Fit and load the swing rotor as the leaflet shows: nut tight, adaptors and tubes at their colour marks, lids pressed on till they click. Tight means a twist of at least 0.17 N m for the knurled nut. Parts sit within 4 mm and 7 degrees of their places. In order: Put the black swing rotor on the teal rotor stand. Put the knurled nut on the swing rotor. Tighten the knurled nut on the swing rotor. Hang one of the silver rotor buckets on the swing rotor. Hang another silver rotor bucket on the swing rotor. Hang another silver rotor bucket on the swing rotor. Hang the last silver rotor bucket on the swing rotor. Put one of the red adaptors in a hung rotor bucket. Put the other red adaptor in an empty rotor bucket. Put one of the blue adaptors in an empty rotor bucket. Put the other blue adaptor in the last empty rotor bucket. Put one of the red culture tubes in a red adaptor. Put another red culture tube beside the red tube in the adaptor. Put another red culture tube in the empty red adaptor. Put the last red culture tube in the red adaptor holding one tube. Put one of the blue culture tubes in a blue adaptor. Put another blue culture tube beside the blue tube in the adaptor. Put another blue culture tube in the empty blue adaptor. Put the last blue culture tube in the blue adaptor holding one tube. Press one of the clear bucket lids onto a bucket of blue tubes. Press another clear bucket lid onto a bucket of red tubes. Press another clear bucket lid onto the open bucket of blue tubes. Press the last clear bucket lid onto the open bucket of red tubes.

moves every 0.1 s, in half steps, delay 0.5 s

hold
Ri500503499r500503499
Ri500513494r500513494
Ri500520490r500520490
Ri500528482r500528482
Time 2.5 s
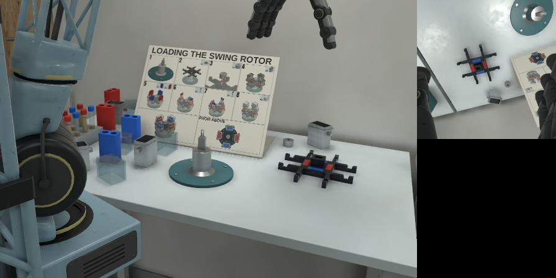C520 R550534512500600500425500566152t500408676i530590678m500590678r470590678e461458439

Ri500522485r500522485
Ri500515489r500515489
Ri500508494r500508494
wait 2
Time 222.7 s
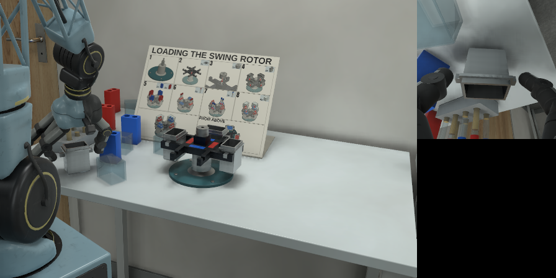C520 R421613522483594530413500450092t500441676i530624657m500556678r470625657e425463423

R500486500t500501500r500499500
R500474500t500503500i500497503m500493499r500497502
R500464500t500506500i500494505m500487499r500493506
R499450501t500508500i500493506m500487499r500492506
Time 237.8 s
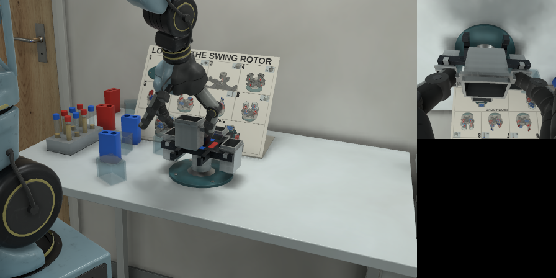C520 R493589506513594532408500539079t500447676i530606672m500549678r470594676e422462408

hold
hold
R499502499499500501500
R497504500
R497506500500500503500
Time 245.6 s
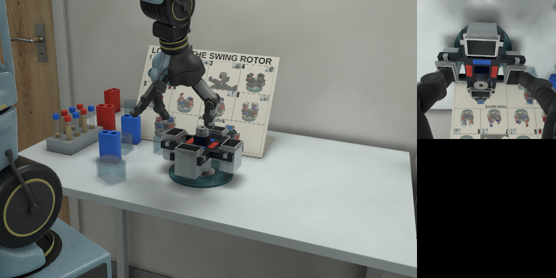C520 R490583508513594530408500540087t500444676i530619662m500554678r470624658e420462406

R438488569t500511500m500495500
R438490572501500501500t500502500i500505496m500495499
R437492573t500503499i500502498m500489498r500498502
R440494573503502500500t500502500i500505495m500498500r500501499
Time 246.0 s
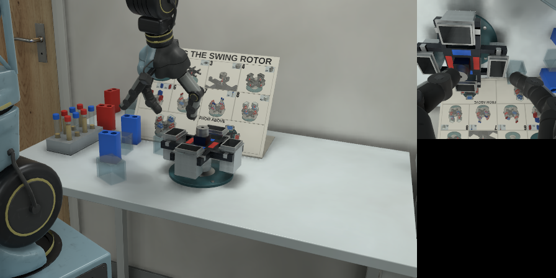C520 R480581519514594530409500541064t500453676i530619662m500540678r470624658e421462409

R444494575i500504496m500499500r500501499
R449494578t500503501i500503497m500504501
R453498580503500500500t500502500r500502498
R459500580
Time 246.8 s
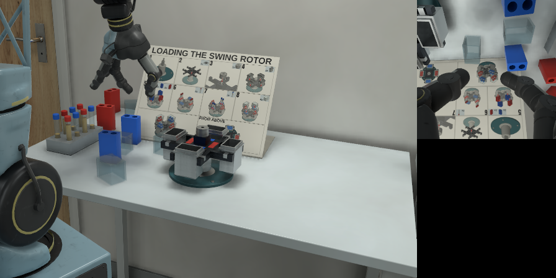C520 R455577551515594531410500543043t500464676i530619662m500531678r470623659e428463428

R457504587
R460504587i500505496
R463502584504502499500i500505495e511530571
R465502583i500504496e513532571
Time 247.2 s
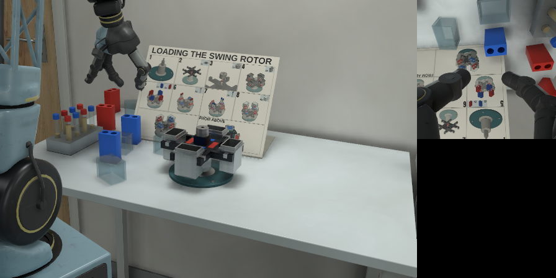C520 R446578569516594531410500545044t500465676i530616665m500532678r470623659e431466444

R463504584e513536574
R462504586504500499500e513538574
R463502584e515542573
R467504583e515548576
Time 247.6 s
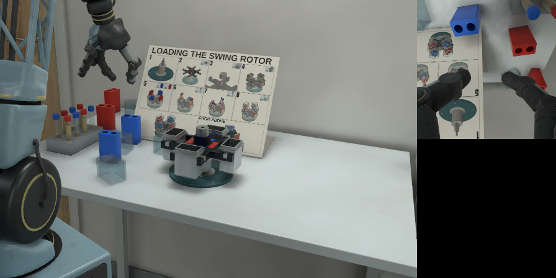C520 R437579588516593532411500545044t500465676i530621660m500532678r470622659e433472460

R469510585e517556579
R470514586503500500500e517562582
R471518588e517568582
R475524582504500499500e512572578
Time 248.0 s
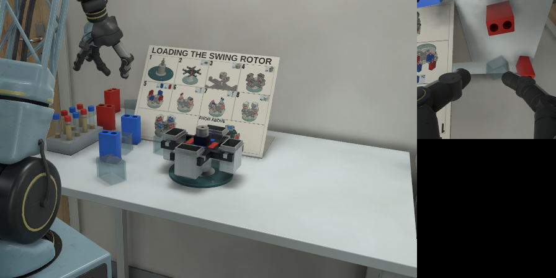C520 R429579606518593533411500546044t500465676i530625657m500532678r470622659e436481477

R479528578e510576574
R482530570e512576567
R487532560e514572560
R492536545e512560546
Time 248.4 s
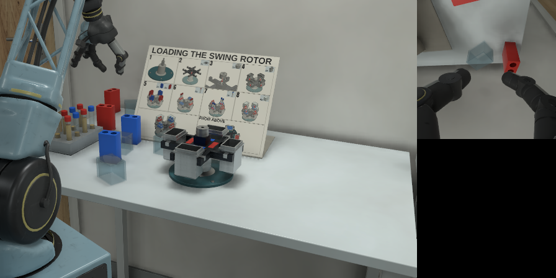C520 R423581625518593533412500547044t500465676i530625657m500532678r470622659e440495495

R494536529e506542530
R496534514e501522516
R497530503e503508506
R499522499e503502503
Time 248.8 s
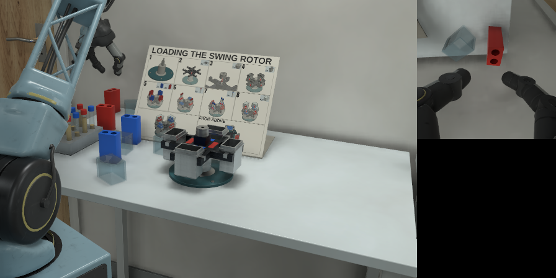C520 R418588641518592534412500547044t500465676i530625657m500532678r470622659e442512510

R501516499500500500500e501500501
R501510499e501500501
hold
hold
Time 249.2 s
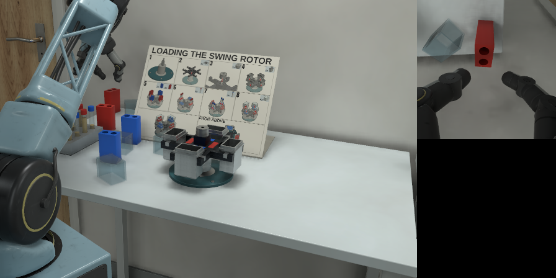C520 R417595647518592534412500547044t500465676i530625657m500532678r470622659e443518515

hold
R500500500
R501504499
R503508500
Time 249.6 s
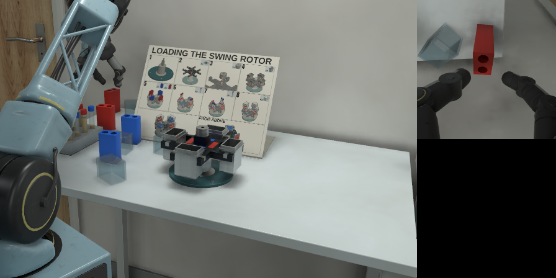C520 R417598647518592534412500547044t500465676i530625657m500532678r470622659e443518515

R503510500
R501510499
R500510497
R501512499
R500512500
R500512500
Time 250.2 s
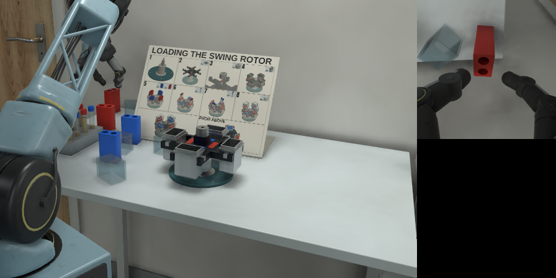C520 R417600647518592535412500547044t500465676i530625657m500532678r470622659e443519515

R500510500
R501510499
R501510499
R501510499
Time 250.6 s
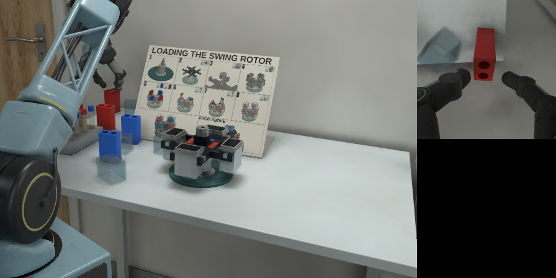C520 R418602646518592535412500547044t500465676i530625657m500532678r470622659e444519515

R503510500
R503508500
R501504499
R501502499
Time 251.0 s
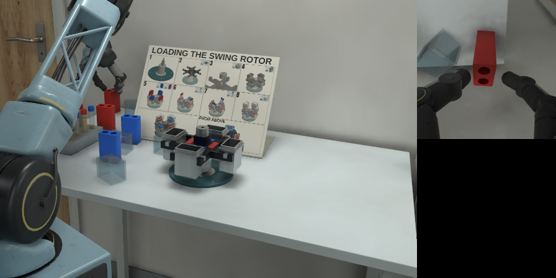C520 R418605646518592534412500547044t500465676i530625657m500532678r470622659e444520516

hold
hold
hold
Rt500502500m500497500r500502498
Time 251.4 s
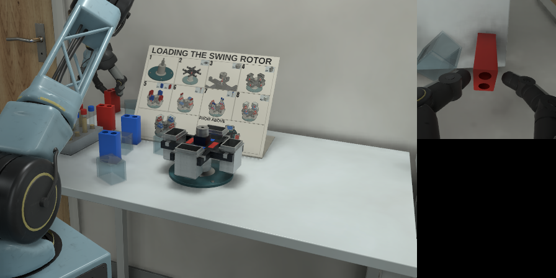C520 R418607646518592535412500547044t500465676i530625657m500532678r470622659e444520516

Rt500506500m500494500
Rt500509500m500491500
Rt500505500m500495500
Rt500505500m500495500
Rt500501500m500499500
Rt500503499i500498502m500495498r500502498
Rt500505498i500493506m500490497r500498501
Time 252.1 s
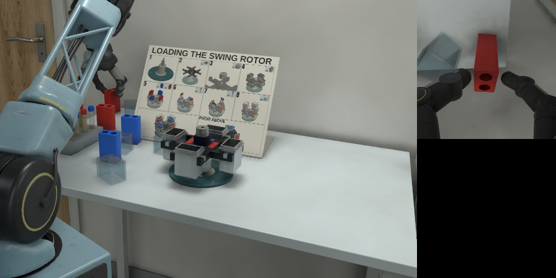C520 R418607646518592535412500547037t500468676i530625657m500529678r470622660e444520516

Rt500506498r500494505
Rt500506498i500492506m500490497r500492506
Ri500492506r500494504
Rt500506498i500492506r500495503
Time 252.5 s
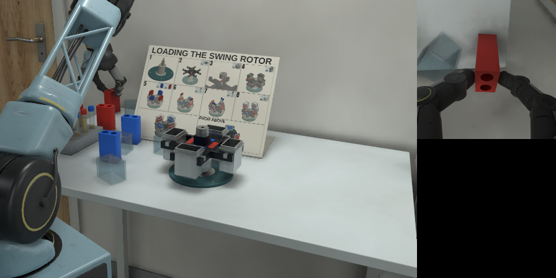C520 R418607646518592535412500547029t500473676i530624657m500524678r470621660e444520516

Ri500492505r500499501
Ri500492505r500502499
Ri500492505
Rt500507498i500492505m500489497
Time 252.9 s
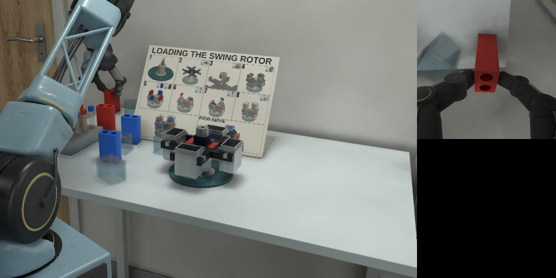C520 R418607646518592535412500547026t500473675i530616664m500523678r470610669e444520516

R500492497i500492505
R499486496i500493504
R499476493
R499468493
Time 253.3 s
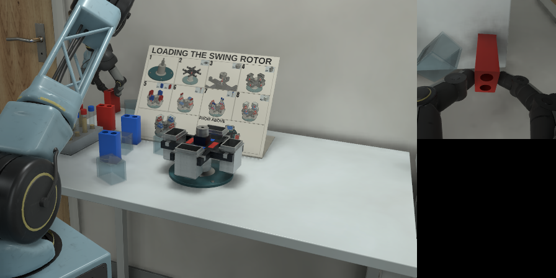C520 R418607646518592535412500547026t500473675i530606670m500523678r470608671e444520516

R499458493
R498450491
R497444484
R499440472e508466474
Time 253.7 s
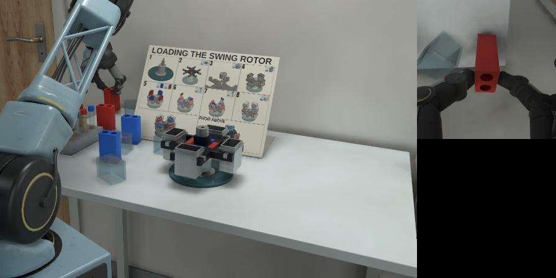C520 R418604646518592535412500547026t500473675i530598675m500523678r470608670e444519515

R502440452e518452457
R509444435
R508450423500498500500
R511456417
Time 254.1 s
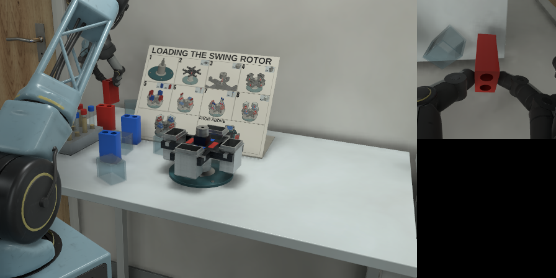C520 R417594643518592535412500547026t500473675i530597676m500523678r470608670e444514512

R514464412
R517470409497498500500
R526476409
R533478414499498501500e520450417
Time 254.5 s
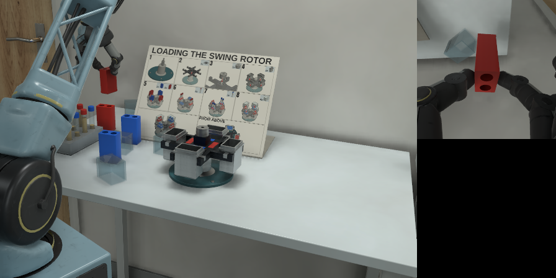C520 R418583631518592536411500546026t500473675i530597676m500523678r470608670e448501500

R541484414e520454417
R551492416
R551496416496498501500
R552498418
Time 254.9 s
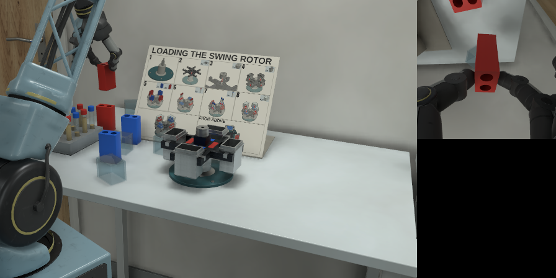C520 R422576612518592536411500545026t500473675i530597676m500523678r470608670e451487482

R555498418
R558498418
R555498421500498500500
R551498422
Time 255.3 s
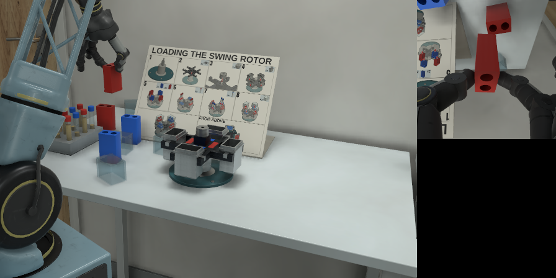C520 R432574593517592536410500544026t500473675i530597676m500523678r470608670e453477463

R549496423e447472426
R552494423497500500500e436476432
R555494426
R559498428
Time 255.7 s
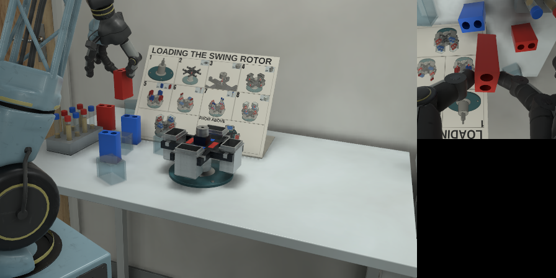C520 R444574576517592536410500543026t500473675i530597676m500523678r470608670e449469444

R562500431499498501500
R560500435
R558500442
R554504446499500499500
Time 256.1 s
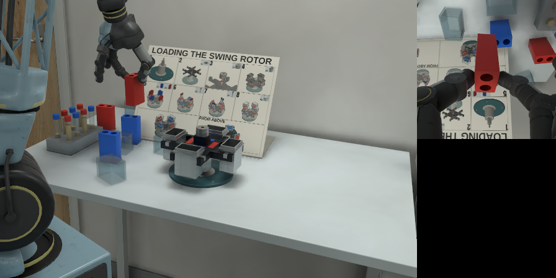C520 R455573560517592536409500542026t500473675i530597676m500523678r470608670e436464429

R549504453
R545502460e492500485
R540502464e501500486
R540506464497498500500e499500490
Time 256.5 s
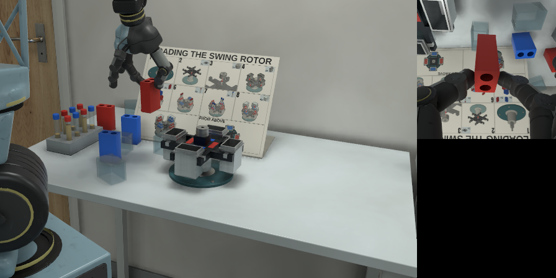C520 R468573546515592536409499541026t500473675i530597676m500523678r470608670e422463421

R534510469e499500496
R528514477
R516516485
R507520493
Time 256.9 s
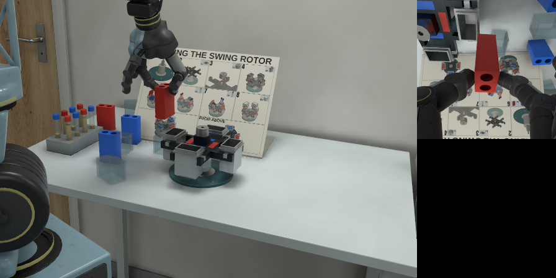C520 R477574537516592536409500541026t500473675i530597676m500523678r470608670e419463418

R501518499
R501512499
hold
hold
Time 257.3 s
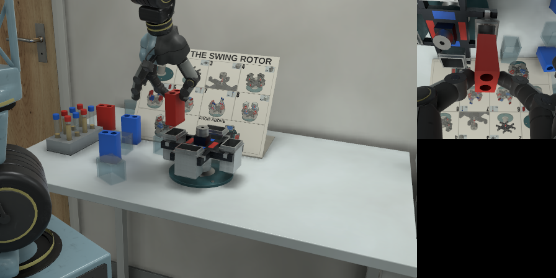C520 R483577532515592536408500540026t500473675i530597676m500523678r470608670e419463417

hold
R497500500503500500500
R496502501503498503500
R494504500
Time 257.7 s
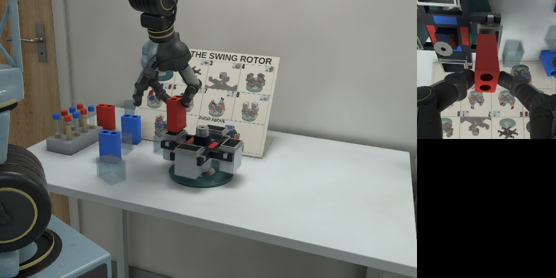C520 R483580531516592535408500540026t500473675i530597676m500523678r470608670e421463418

R496504501501498504500
R496502501
R497500500501498501500
hold
R500500500
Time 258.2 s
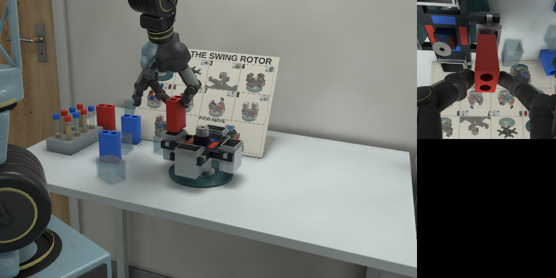C520 R483580532514592537408499539026t500473675i530597676m500523678r470608670e421463418

hold
hold
R501502499
R504504499
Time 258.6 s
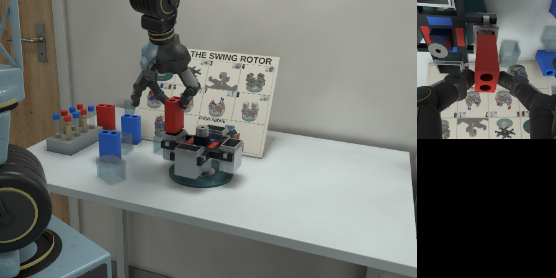C520 R482581532512592537408497538026t500473675i530597676m500523678r470608670e421463418

R504506499499500499500
R501506499
R500506500
R500506500
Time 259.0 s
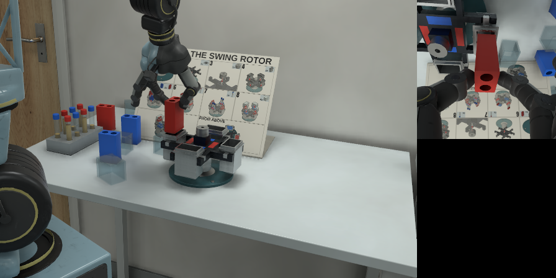C520 R482581532512592538408497538026t500473675i530597676m500523678r470608670e422463418

R500506500
R500506500
R500506500
R500504500
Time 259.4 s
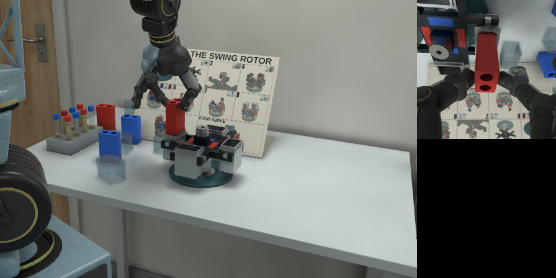C520 R483582532513592537408498538026t500473675i530597676m500523678r470608670e423463419

hold
hold
R500502500
R500504500
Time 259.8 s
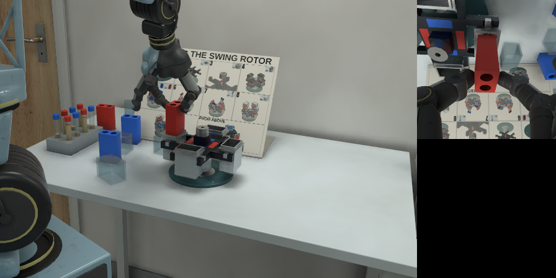C520 R483584532513592537408498538026t500473675i530597676m500523678r470608670e424463419

R500508500
R500510500
R500510500
R500510500
R499510499
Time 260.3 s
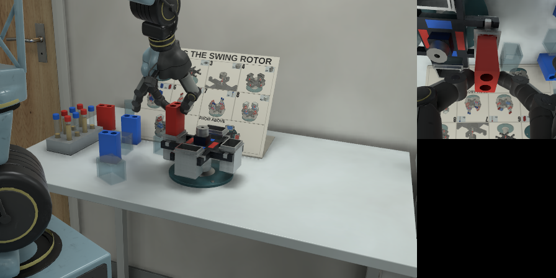C520 R483584532513592537408498538026t500473675i530597676m500523678r470608670e424463419

R500512500
R500510500
R500510500
R500510500
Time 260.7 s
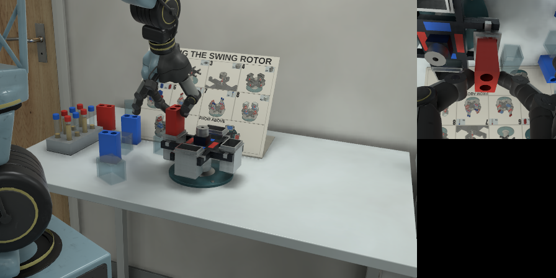C520 R483587532513592537408498538026t500473675i530597676m500523678r470608670e426463420

R500512500
R500512500
R499510499
R500510500
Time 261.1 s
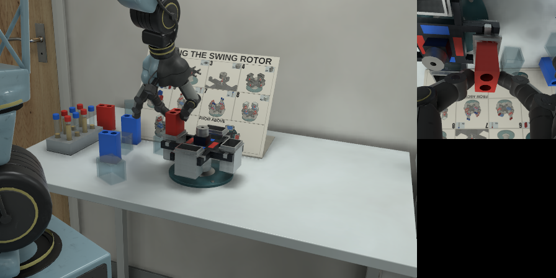C520 R483589532513592537408498538026t500473675i530597676m500523678r470608670e427463421

R500510500
R500512500
R500512497
R501510499
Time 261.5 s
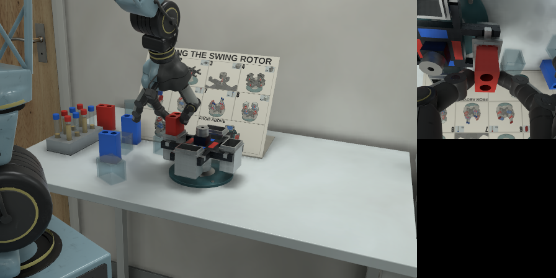C520 R483592532513592537407498538026t500473675i530597676m500523678r470608670e429463422

R500510500
R500510500
R500508500
R500504500
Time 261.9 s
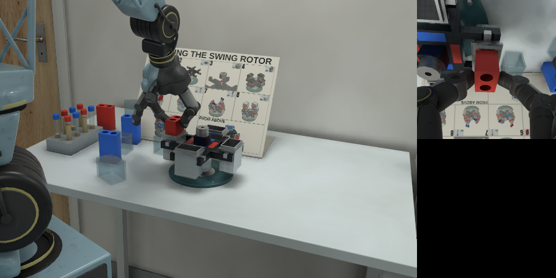C520 R482594532513592537407498538026t500473675i530597676m500523678r470608670e431463423

R500504500
hold
hold
hold
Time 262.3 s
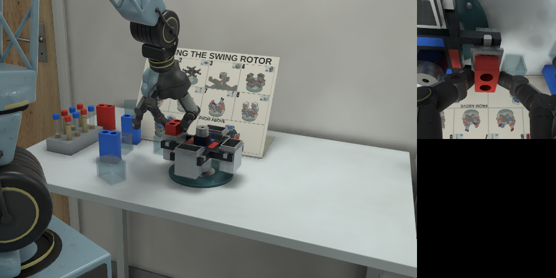C520 R483597532513592537408498538026t500473675i530597676m500523678r470608670e433463424

hold
R501500499
R501502499
R500504500
